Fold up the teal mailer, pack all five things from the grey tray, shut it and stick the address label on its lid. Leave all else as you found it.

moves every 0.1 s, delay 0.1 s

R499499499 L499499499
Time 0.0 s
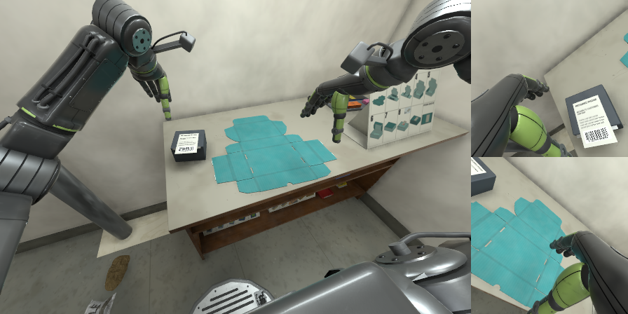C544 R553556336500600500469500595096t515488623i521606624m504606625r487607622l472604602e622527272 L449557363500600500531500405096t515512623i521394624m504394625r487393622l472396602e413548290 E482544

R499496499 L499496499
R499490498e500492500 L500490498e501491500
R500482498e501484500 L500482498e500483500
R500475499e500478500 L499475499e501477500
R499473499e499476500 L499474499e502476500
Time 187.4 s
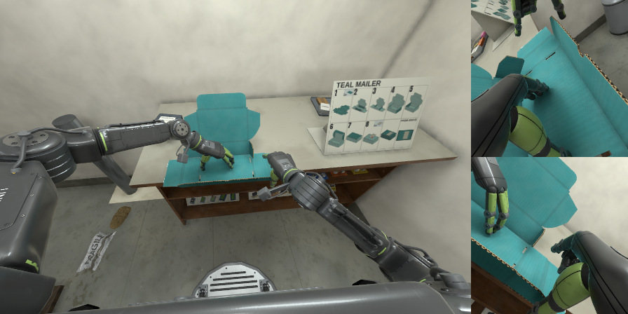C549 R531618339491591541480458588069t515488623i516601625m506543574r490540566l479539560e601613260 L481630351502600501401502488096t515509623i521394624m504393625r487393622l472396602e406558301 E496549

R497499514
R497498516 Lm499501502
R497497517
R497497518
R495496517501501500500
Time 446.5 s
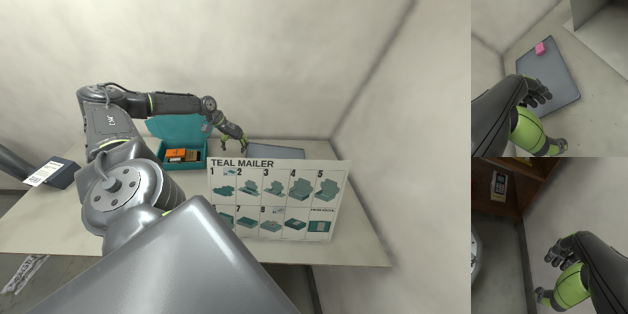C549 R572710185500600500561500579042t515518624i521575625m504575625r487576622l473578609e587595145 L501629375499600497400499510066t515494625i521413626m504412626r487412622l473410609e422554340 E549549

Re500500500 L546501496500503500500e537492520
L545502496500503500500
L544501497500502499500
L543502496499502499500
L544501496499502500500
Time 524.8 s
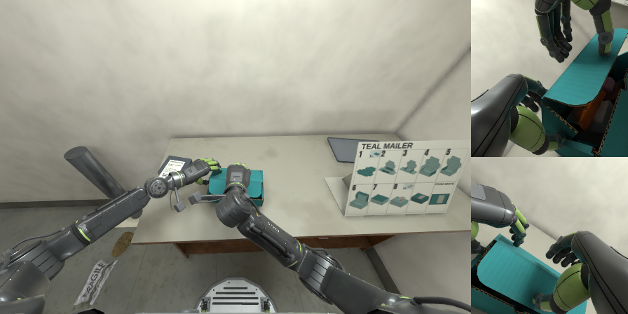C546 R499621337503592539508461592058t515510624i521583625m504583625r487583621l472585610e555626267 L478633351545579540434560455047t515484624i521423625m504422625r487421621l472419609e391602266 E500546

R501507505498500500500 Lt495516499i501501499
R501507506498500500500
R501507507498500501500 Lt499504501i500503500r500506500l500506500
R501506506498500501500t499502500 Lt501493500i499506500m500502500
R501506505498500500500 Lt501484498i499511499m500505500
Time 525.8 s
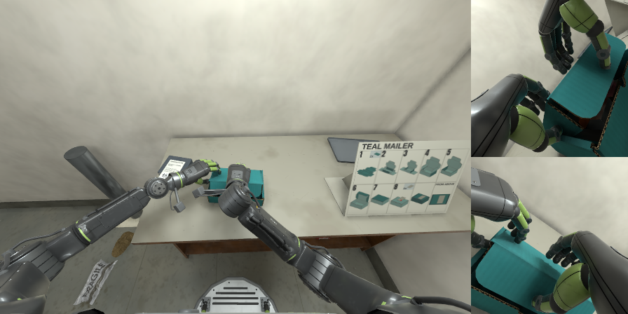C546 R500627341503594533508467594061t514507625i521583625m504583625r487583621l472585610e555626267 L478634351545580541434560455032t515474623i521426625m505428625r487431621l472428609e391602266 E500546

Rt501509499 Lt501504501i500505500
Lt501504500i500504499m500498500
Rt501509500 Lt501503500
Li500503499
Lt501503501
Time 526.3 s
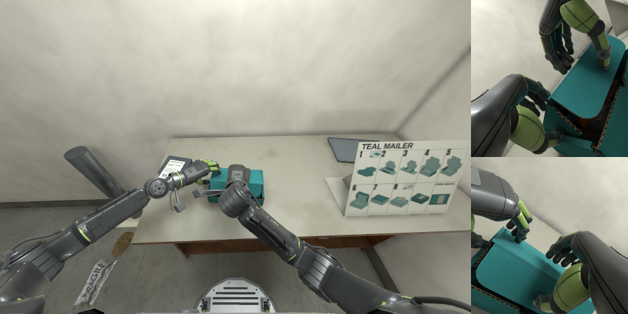C546 R500627341503594533508467594059t514509624i521583625m504583625r487583621l472585610e555626267 L478634351545580541434560455038t514479624i521426625m504427625r487432621l472430609e391602266 E500546

R501498503t502508500
R501498506t502508500
R502499508
R502499507t502509500
Rt503509500
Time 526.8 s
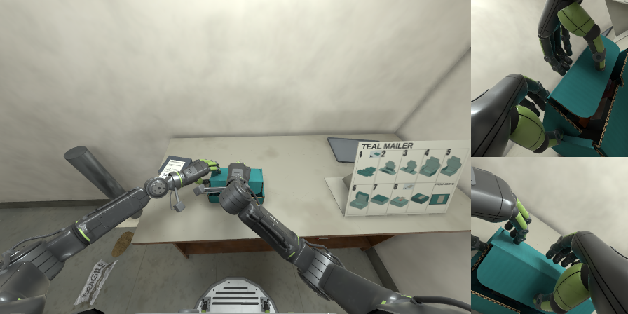C546 R500627343503595533508467594058t514510624i521583625m504583625r487583621l472585610e555625268 L478634352545580541434560455038t515479624i521425625m504426625r487432621l472430609e391602266 E500546

R501498502
hold
Rt503509500
hold
Rt503509500
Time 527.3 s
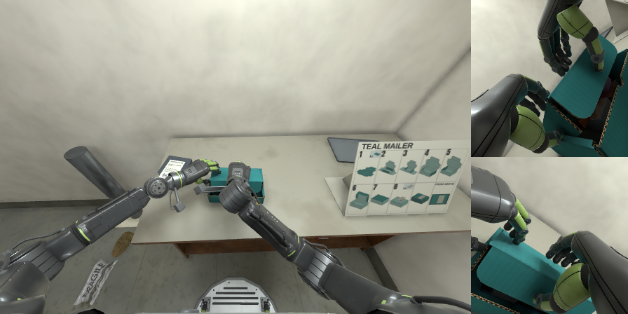C546 R500627343503595533508467594057t514510624i521583625m504583625r487583621l472585610e555625269 L478633352545580541434560455038t515479624i521425625m504426625r487432621l472430609e391602266 E500546

R501502500
R501506499501499500500t504509500 Lt501503500
R500509499500498500500
R499510499499499501500e504500499 Li500503500
R499510498498499501500
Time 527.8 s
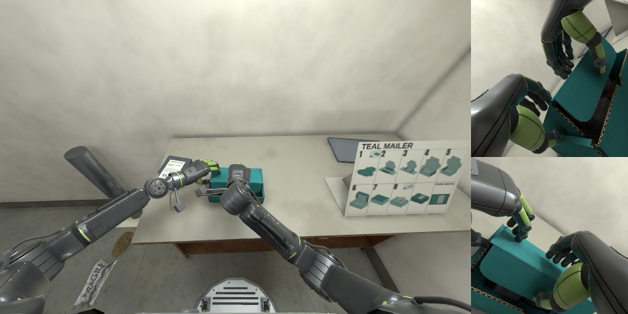C546 R500630343503595532506468594055t516513625i521583625m504583625r487583621l472585610e556626268 L478634352545580541434560455037t514478624i521427625m504426625r487432621l472430609e391602266 E500546

R500509498498499500500t502505499
R500507496496499500500t502504499 Lt501504501
R500507495494499500500t501503499
R500507494493499500500t501503500m500497500 Lt501508501i500493500m500495501r500489500l500488500
R500505493493499500500t500504500m500495500 Lt501510501
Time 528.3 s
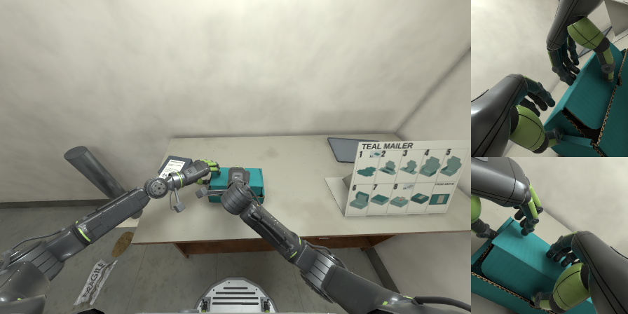C546 R499634341502597526505474596059t517512624i521584625m504587625r487583621l472585610e557626268 L478634351545580540434560455036t514478624i521428625m504426625r487432621l472430609e391602266 E500546

R500503494494500500500i500497500 Lt501511501r500491500l500491500
Rt499502500i500497501m500493500 Lt501512501
Rt499500500m500491499 Lt501513501
Rt498499500i500497500m501490499 Lt501514500
Rt499491500i500503500m501497499r500506500l500506499 Lt502518500i500496500m500496500r500496500l500497500
R500504495t499488500i500508500m501501500r500509500l500508498 L500501498t502520500m500495500l500496500
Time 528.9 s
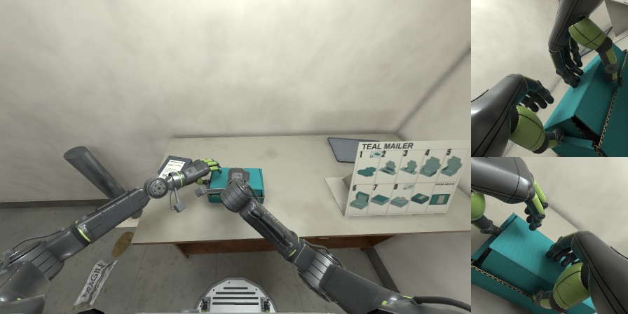C546 R499634340502598521505479598056t516514624i521584626m504586625r487583621l472585610e555626268 L478633351545580541434560455044t515480624i521421625m504422626r487421621l472418609e391602266 E500546

R500505493497500501500i500509500m500503500 L499500498t502521500
R500505492496500501500i500507500m500502501 L499500498t502522499
R500504493496500500500t500498500i500502500m500501501 L498500498t501522499
R500505495496500500500i500499499 L497499498
R500505497496500500500m500497500 L497498498t500517499
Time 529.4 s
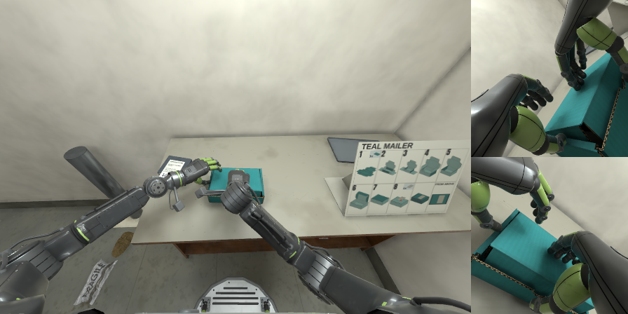C546 R499636338502598518505482598076t515503624i521594626m504593625r487592621l473591609e555626267 L477632351545580541434560455057t516489624i521417625m504417626r487417621l472414609e390601266 E500546

R500504497495499500500i500499500 L498493500t499493501
R501504497495499500500m501496500 L498493500t499486501
R501504497496500501500 L498494500t499486501
R501504498496500501500m501495500 L498494499
R500504498496500500500m500494500 L498494499
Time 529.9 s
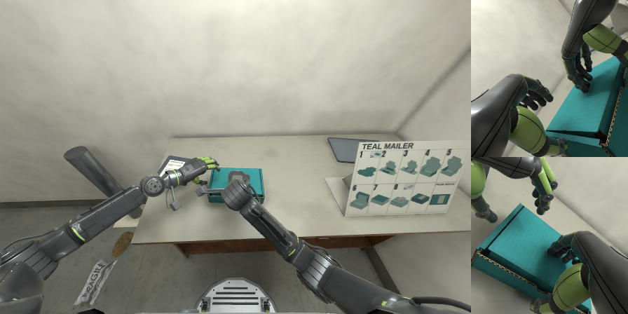C546 R499637337501599512505488599076t515502624i521592626m504594625r487592621l473591609e554626267 L476631351545580540434560455060t515492625i521417625m504417626r487417621l472414609e389600265 E500546

R500504498496500500500 L498494499
R501505498496500500500 L498494500
R502505498m500495500 L498495500
R502504498498500500500
L500498499
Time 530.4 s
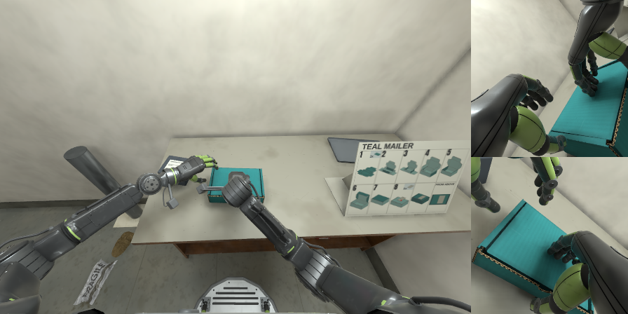C546 R499639337501600507505493600075t515502624i521592626m504591625r487592621l473591609e554626267 L474628351545580540434560455057t515490625i521417625m504417626r487417621l472414609e388599265 E500546

Rm499496501
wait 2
Rm499497501
L503499499
L504499499
hold
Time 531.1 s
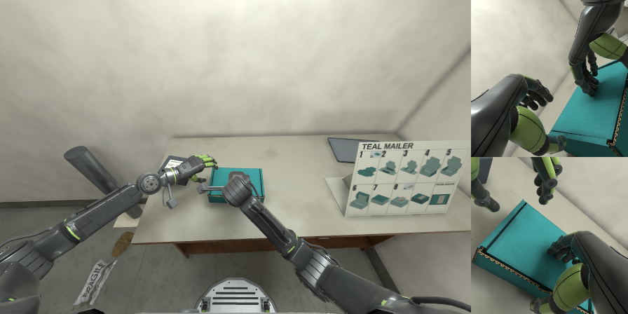C546 R499639337501600507504493600074t515502624i521592626m504591625r487592621l473591609e554626268 L474628351545580540434560455057t515490625i521417625m504417626r487417621l472414609e388598265 E500546

hold
hold
R502500498t500505500i500496500m500494501r500494500l500495501
R502496498l500495501
R503489499t500505500i500496500m500495500r500494500l499497500
R505483501499499501500t500505500i500496500m500496500r500496500l499501499
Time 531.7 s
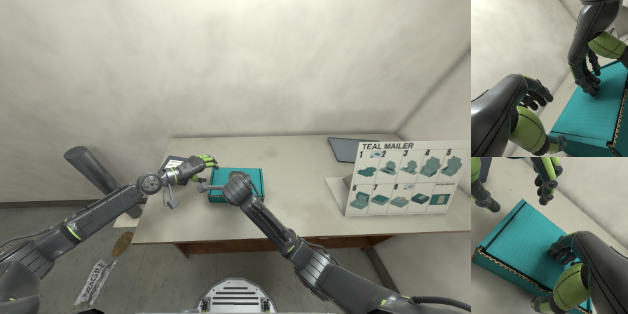C546 R500638337501600506505494600066t515506624i521588626m504586626r487587621l474584611e553625268 L474628351545580540434560455057t515490625i521417625m504417626r487417621l472414609e388599265 E500546

R511481503500496502500i500496500l499503498e510495510
R518484504500492502500t500501500i500501500m500499500l499503498e525494512
R523489506500489503500t500507500i500497500m500497500l499503498e537492512
R525493508500486504500t500501500i500500499m500499500l499504498e543490509
R526495508499485505500t500507500i500496500m500498500l499503498
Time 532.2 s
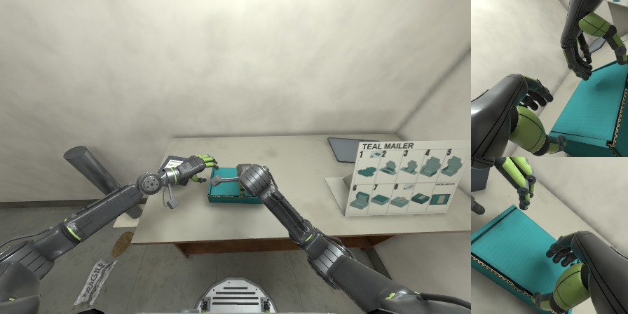C546 R508631340497600505491495599056t515512624i521584626m504583626r487584621l474582611e563623273 L474628351545580540434560455057t515490625i521417625m504417626r487417621l472414609e388598265 E500546

R526495508499486505500t500498500i500499500m500501500l499503498
R526495508500486505500l499503498
R527494509500486505500l499503498
R527493509500486505500l499504498
R526492509500486505500l499504498
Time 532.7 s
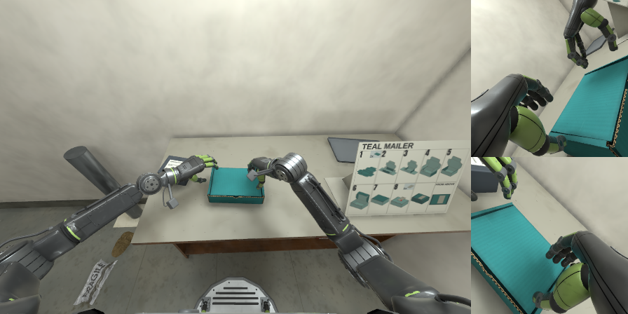C546 R521628345487599502465494594056t515511624i521583625m504583626r487584621l474582611e581618272 L474628351545580540434560455057t515490625i521417625m504417626r487417621l472414609e388598265 E500546

R526493509500485504500l499504498
R527493508500485504500l499503498
R527493509500486505500l499503498
R525494509500487505500l499503498
R520495507500489504500l499504498
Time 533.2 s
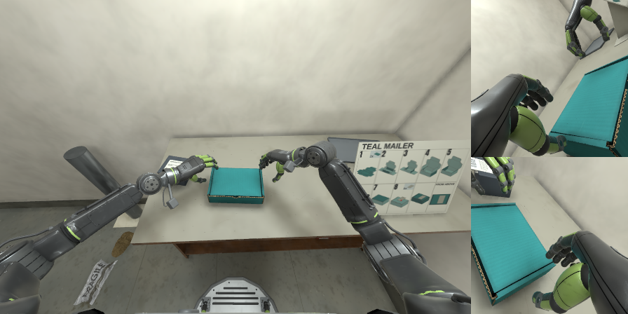C546 R535625350479598497442490581057t515511624i521583625m504583626r487584621l474582611e594611273 L474628351545580540434560455057t515490625i521417625m504417626r487417621l472414609e387598265 E500546

R513496505500492502500l499504498
R506498502500496501500l499504498
Rl499503498
Rl499503498
Rl499503498
Rl499504498
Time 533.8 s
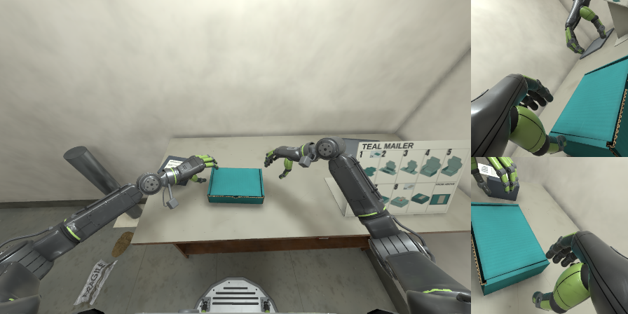C546 R539624352476597495435488575057t515511624i521583625m504583626r487584621l474582611e597608274 L474628351545580540434560455057t515490625i521417625m504417626r487417621l472414609e387598265 E500546

Rl499504498 L500499499500499500500
L499500500501498499500e498497501
L497502500502496498500
L494505500502494497500e496495498
L491506500502493496500e494493498
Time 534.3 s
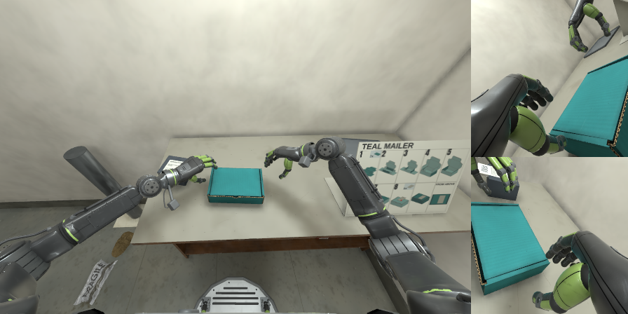C546 R539624352477597495435488575057t515511624i521583625m504583626r487584621l474582611e597608274 L473629352544578543437562453057t515490625i521417625m504417626r487417621l472414609e387598264 E500546

L487507501503491495500e492491497
L483508499504489494500e492491495
L478508497505488494500e491490493
L473509495505487494500e490489493
L469508493506486494500e490488493
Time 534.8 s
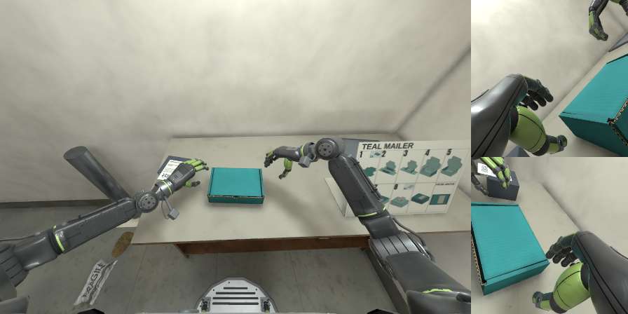C546 R539624352477597495435488575057t515511624i521583625m504583626r487584621l474582611e597608274 L464633352543570557454571447057t515489625i521417625m504417626r487417621l472414609e382593262 E500546

L465507491507485494500e490487493
L462505489507485494500e491487492
R501499499 L460503486507486495500e491488491
L460502484507486496500e492488491
L462500483507487497500e493489493
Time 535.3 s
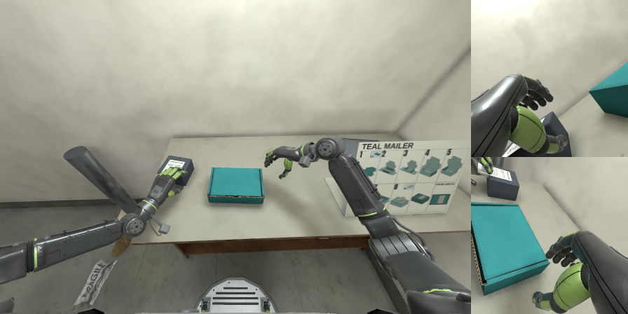C546 R539624352477597495435488575057t515511624i521583625m504583626r487584621l474582611e597608274 L443636347532558575476581447057t515489625i521417625m504417626r487417621l472414609e376586257 E500546

L465498483507489497500
L470497484506491498500e495492494
L477497486505493499500
L484496490504494499500
L491498494
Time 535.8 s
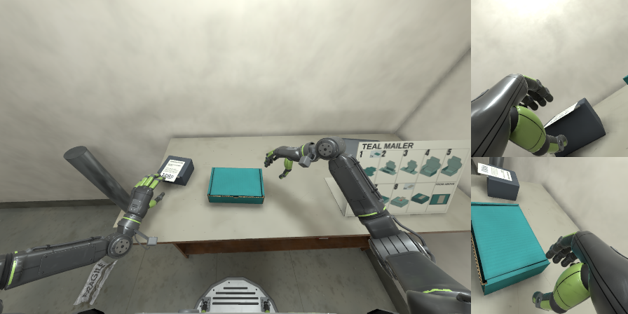C546 R540624352477597495435488575057t515511624i521583625m504583626r487584621l474582611e597608274 L426635339520548585489588453057t515489625i521417625m504417626r487417621l472414609e373580253 E500546

L497498497
L500499499
hold
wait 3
L501497499
L500494499e499496502
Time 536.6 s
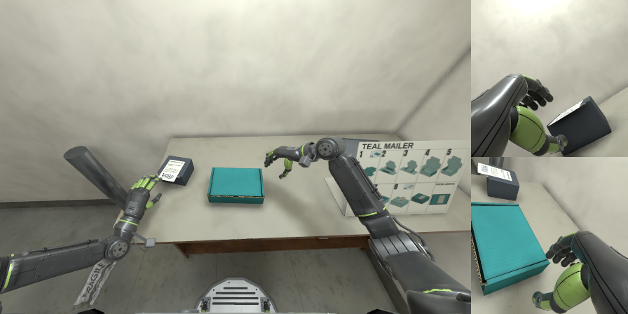C546 R539624352477597495435488575057t515511624i521583625m504583626r487584621l474582611e597608274 L424635339518547586490588454057t515489625i521417625m504417626r487417621l472414609e373580252 E500546

L500494499
hold
hold
hold
L501501502501500500500t500490500i500512500m500512500r500511500l500511500
L502503506
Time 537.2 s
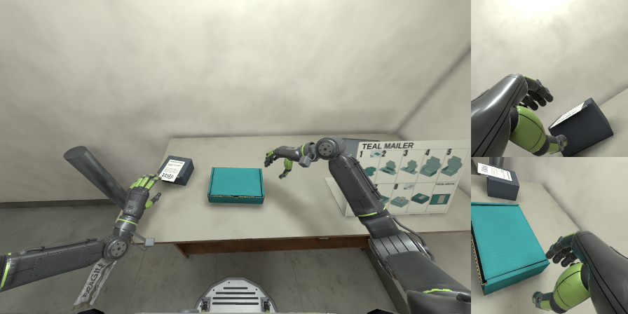C546 R539624352477597495435488575057t515511624i521583625m504583626r487584621l474582611e597608274 L424634339518547586490588454057t515489625i521417625m504417626r487417621l472414609e372579252 E500546

L503505510501500500500t500490500i500505500m500506500r500505500l500509500
L503507512t500497500i500503500m500503500r500503500
L504505514501500500500t500499499m500502499
L504502515t500492498i500507499m500505499
L505500515t500495499i500502499m500502499
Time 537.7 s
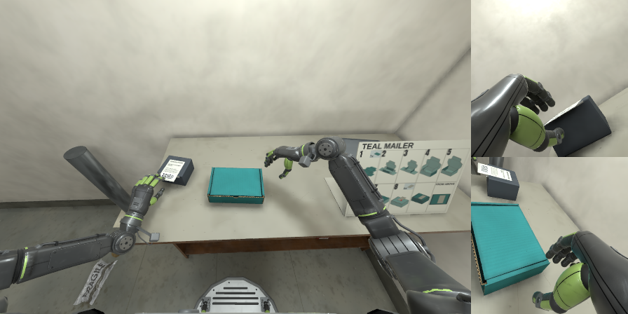C546 R539624352477597495435488575057t515511624i521583625m504583626r487584621l474582611e597608274 L425637344519546587490589455035t515479625i521429626m504428626r487428622l472426610e375583256 E500546

L504500515t500500501i500499500m500499500
L504500512
L503499508
L502499504t500501500
hold
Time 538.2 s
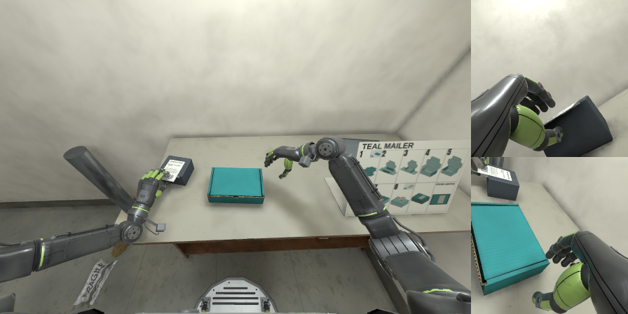C546 R539624352477597495435488575057t515511624i521583625m504583626r487584621l474582611e597608274 L427638352519546587490589456033t515477625i521430625m504429625r487428622l472426610e378586260 E500546

hold
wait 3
L500501499
hold
L500500498
hold
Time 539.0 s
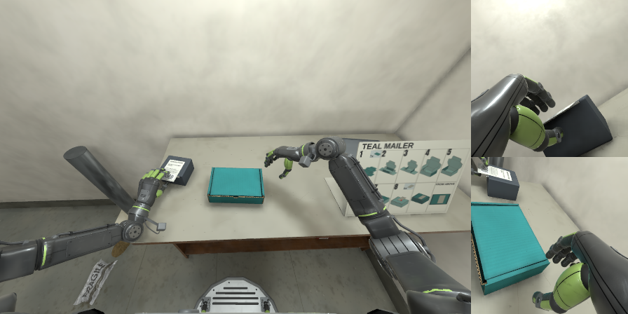C546 R539624352477597495435488575057t515511624i521583625m504583626r487584621l474582611e597608274 L427638352519546587490589456033t515477625i521429625m504429625r487428622l472426610e378586260 E500546

hold
Lt500497500i500502500m500502500r500502500l500502500
Lt500494500i500505500m500504500r500505500l500504500
Lm500504500r500505500l500504500
Lt500495500i500505500m500504500r500505500l500505500
Lt500495500i500505500m500504500r500505500l500505500
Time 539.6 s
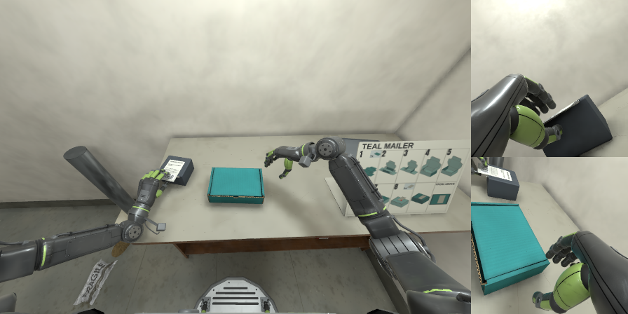C546 R539624352477597495435488575057t515511624i521583625m504583626r487584621l474582611e597608274 L427638352519546587490589455025t515473625i521434625m504432625r487432622l472430610e378586260 E500546

Lt500495500i500505500m500504500r500505500l500506500
Lt500495500i500505500m500504500r500505500l500506500
Lt500495500i500505500m500504500r500505500l500506500
Lt500495500i500505500m500504500r500505500l500506500
Lt500495500i500505500m500504500r500505500l500506499
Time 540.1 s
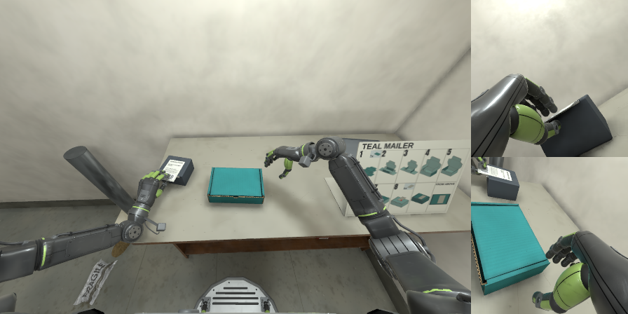C546 R539624352477597495435488575057t515511624i521583625m504583626r487584621l474582611e597608274 L427638352519546587490589455011t515465625i521441625m504438625r487440622l472438610e378586260 E500546

Lt500495500i500505500m500504500r500505500l500506499
Lt500495500i500501500m500504500r500505500l500505500
Lm500505500r500504500
Lm500505500r500501500
Lt500495498i500504499m500500499r501502499l500502500
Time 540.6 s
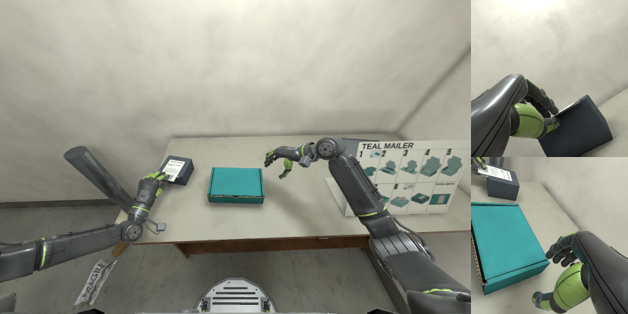C546 R539624352477597495435488575057t515511624i521583625m504583626r487584621l474582611e597608274 L427638352519545587490589456002t515461625i521444626m504444625r487446622l472447609e378586260 E500546

Lt501489496i500507498m500501499r501503499
Lt501485494i499509497m500502498
Lt501485494i499510496m500504498r500503499
L501499499r500504498
L500497499t501487495
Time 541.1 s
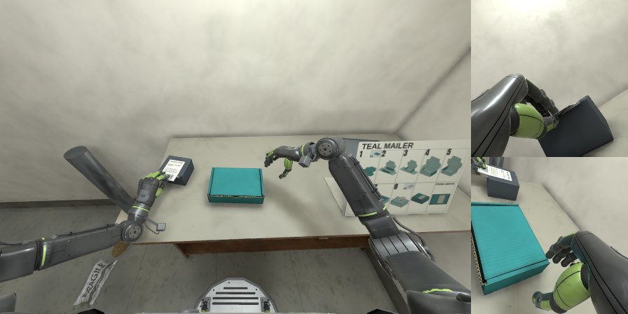C546 R539624352477597495435488575057t515511624i521583625m504583626r487584621l474582611e597608274 L427638352518545587490589456000t515458624i521445626m504445625r487447622l472449609e378586260 E500546

L500495499
L499494499
L499493499
L499492499
L500492499
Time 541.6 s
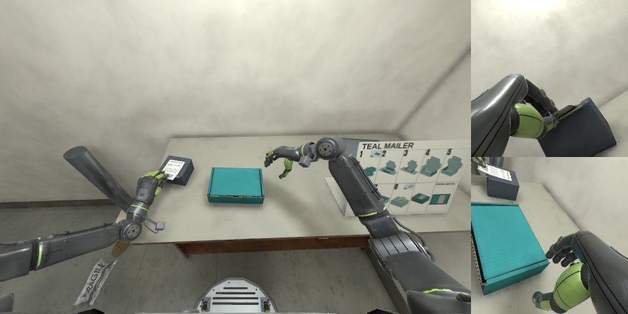C546 R539624352477597495435488575057t515511624i521583625m504583626r487584621l474582611e597608274 L427636352519546587490589455000t515457624i521446625m504445624r487448621l472449609e377585259 E500546

L500492499
L501493500
L501493501
L501493501
L501494500
